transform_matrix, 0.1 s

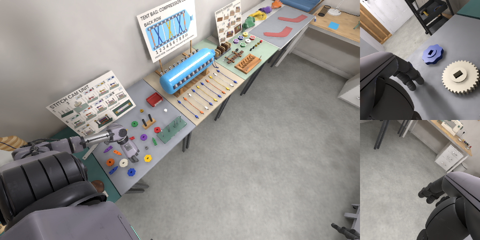R 455 -425 311, 0 0 -100, 100 0 0, 96, tips 15 -12 123, 26 105 124, 5 106 125, -16 106 122, -40 102 103. L 133 412 16, 0 1 -100, 15 99 1, 70, tips 15 -4 125, 24 -89 126, 5 -89 126, -11 -40 66, -27 -38 59. Base. Head 45 62. Camera 205 45 899, 33 33 -88, 71 -71 0
right matrix: 0.000 1.000 0.000 0.455 1.000 0.000 0.000 -0.425 0.000 0.000 -1.000 0.311; gripper: 0.096; thumb: 0.015 -0.012 0.123; index: 0.026 0.105 0.124; middle: 0.005 0.106 0.125; ring: -0.016 0.106 0.122; little: -0.040 0.102 0.103
left matrix: -0.988 0.152 0.001 0.133 0.152 0.988 0.007 0.412 0.000 0.007 -1.000 0.016; gripper: 0.070; thumb: 0.015 -0.004 0.125; index: 0.024 -0.089 0.126; middle: 0.005 -0.089 0.126; ring: -0.011 -0.040 0.066; little: -0.027 -0.038 0.059
base: 0.000 0.000 0.000
head: 0.786 1.083

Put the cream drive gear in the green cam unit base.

left matrix: -0.988 0.152 0.001 0.132 0.152 0.988 0.007 0.413 0.000 0.007 -1.000 0.025; gripper: 0.066; thumb: 0.015 -0.006 0.125; middle: 0.005 -0.087 0.125
head: 0.788 1.080
